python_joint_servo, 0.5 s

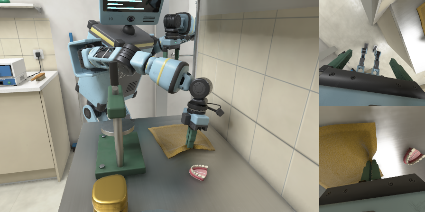R joints 125 16 -140 35 -54 78 -40, 673 -348 28, -6 -18 -98, 76 -64 7, 4. L joints 137 23 -80 114 -65 98 -86, 359 50 237, 0 0 -100, 0 -100 0, 110. Torso joints 417. Camera 947 -975 436, -51 78 -36, 84 54 1
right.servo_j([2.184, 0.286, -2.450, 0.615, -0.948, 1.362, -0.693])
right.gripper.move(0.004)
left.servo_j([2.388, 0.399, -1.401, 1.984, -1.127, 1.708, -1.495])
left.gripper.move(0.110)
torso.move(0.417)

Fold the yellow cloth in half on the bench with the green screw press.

right.servo_j([2.428, 0.455, -2.334, 1.251, -1.401, 1.280, -0.168])
right.gripper.move(0.000)
left.servo_j([2.391, 0.398, -1.399, 1.983, -1.125, 1.710, -1.495])
torso.move(0.416)
